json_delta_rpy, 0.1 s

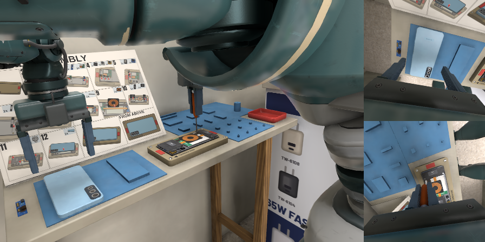R 390 -23 86, 0 -2 -100, -100 10 0, 15. L 362 341 74, 0 0 -100, 1 -100 0, 92. Base. Camera -116 395 271, 77 -56 -31, -60 -80 -6

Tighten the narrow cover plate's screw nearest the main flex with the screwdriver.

{"right": {"position": {"x": -0.4, "y": -0.3, "z": 0.5}, "grip": 0.00}}
